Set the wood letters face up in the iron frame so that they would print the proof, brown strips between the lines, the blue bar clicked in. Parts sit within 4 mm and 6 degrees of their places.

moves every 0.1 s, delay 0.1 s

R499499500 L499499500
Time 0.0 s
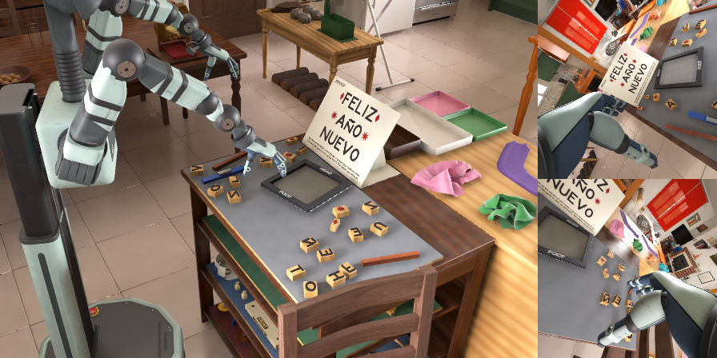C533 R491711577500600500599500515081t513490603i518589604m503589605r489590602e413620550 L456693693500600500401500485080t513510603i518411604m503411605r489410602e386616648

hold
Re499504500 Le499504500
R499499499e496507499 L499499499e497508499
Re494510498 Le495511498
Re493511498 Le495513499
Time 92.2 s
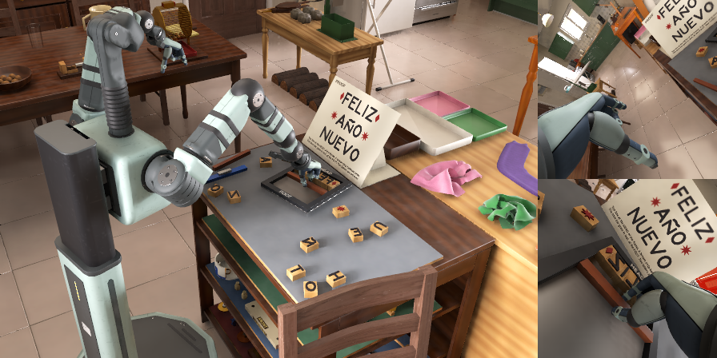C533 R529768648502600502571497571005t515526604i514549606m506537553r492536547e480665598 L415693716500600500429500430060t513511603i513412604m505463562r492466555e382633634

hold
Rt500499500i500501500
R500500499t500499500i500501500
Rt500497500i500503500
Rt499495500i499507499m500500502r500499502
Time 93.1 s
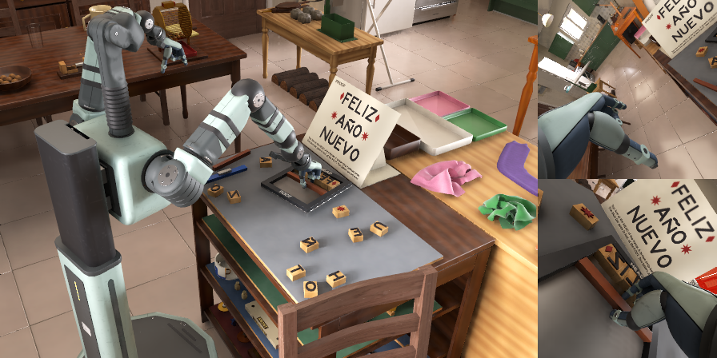C533 R529768648502600502571498571014t514521605i513558605m506536557r492535550e480665598 L415693716500600500429500430060t513511603i513412604m505463562r492466555e382633634

R496483501498498502500m500500502r500499504
R496484500499483501500t500502500i500499500m500500502r500500502
R496491498500466500500
R498495496500452500500
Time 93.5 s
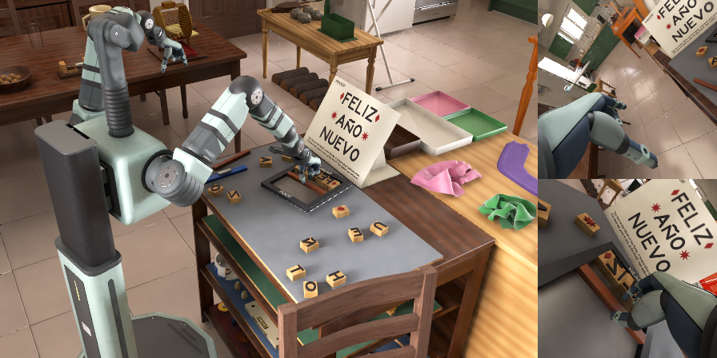C533 R528763648500600500564500577013t512521605i512557605m506536561r492533555e480662595 L415693716500600500429500430060t513511603i513412604m505463562r492466555e382633634

R497497495500443501500t500501500
R496499494500440501500
R495501494501440500500
R495502495501447500500
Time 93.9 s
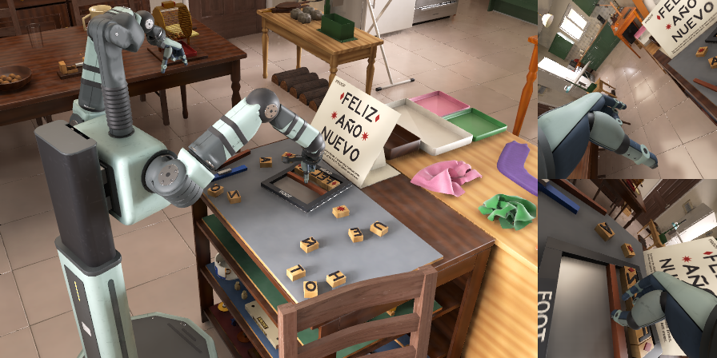C533 R526762647500600499492501600012t513522605i512557605m506536562r492534555e491669588 L415693716500600500429500430060t513511603i513412604m505463562r492466555e382633634

R496503495500456500500
R497503496500471500500
R498503497500484500500
R498501498500493501500
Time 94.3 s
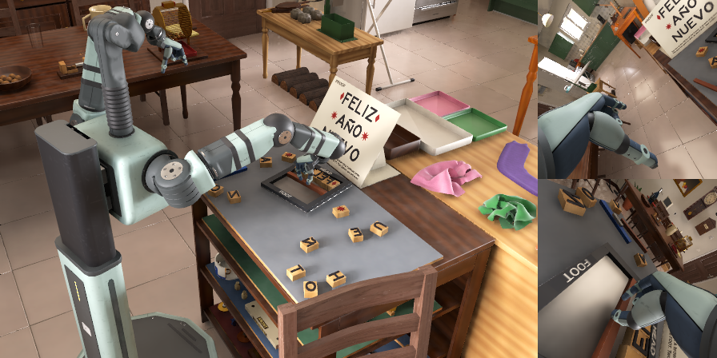C533 R525763645500600500434500575012t513522605i512557605m506536562r492534555e500686587 L415693716500600500429500430060t513511603i513412604m505463562r492466555e382633634

hold
R498499500500500500500
hold
hold
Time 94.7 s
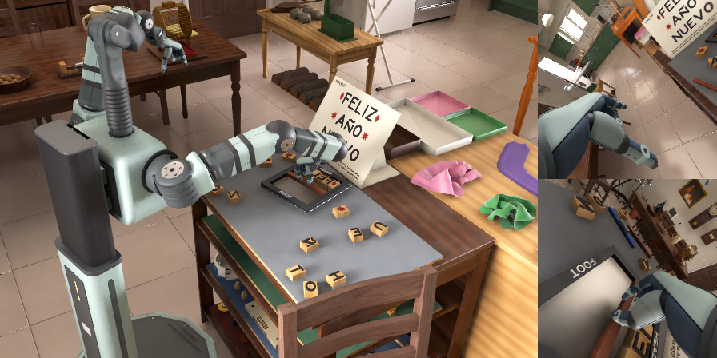C533 R525764645500600500430500571012t513522605i512557605m506536562r492534555e501689586 L415693716500600500429500430060t513511603i513412604m505463562r492466555e382633634

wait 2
R498499499
R497499499
hold
R498499500
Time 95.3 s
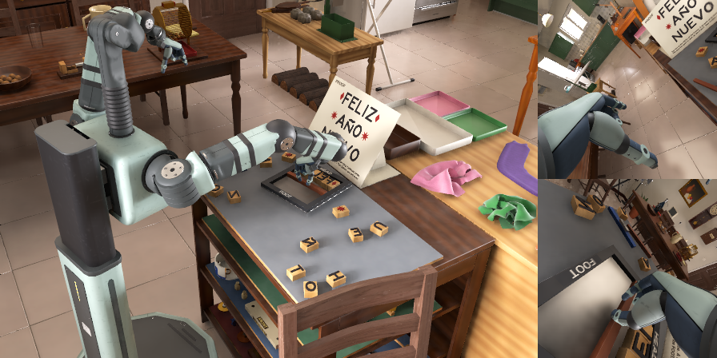C533 R525764645500600500430500571012t513522605i512557605m506536562r492534555e501689587 L415693716500600500429500430060t513511603i513412604m505463562r492466555e382633634

hold
hold
R497504500
R496509501501500500500
R496509501
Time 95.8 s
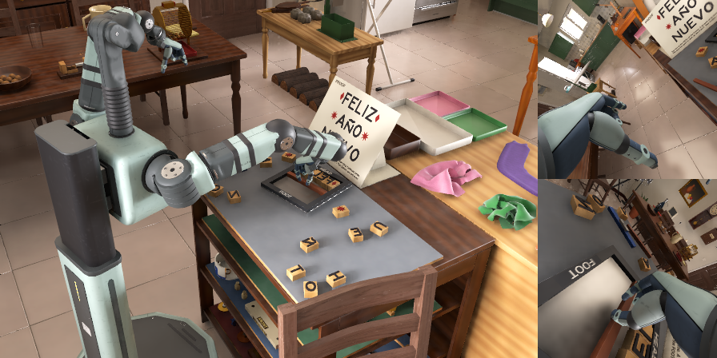C533 R524764645500600500430500571012t513522605i512557605m506536562r492534555e501689587 L415693716500600500429500430060t513511603i513412604m505463562r492466555e382633634

R499507501
R504503504
R509501508
R511499511
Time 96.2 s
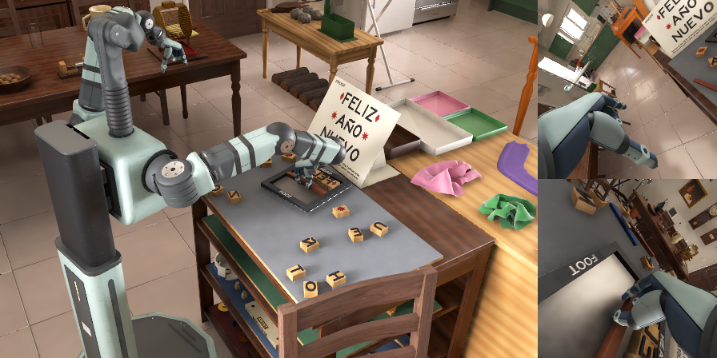C533 R524768646500600500430500571012t513522605i512557605m506536562r492534555e501693587 L415693716500600500429500430060t513511603i513412604m505463562r492466555e382633634

R511499511
R510498510
R508498508
R505498506
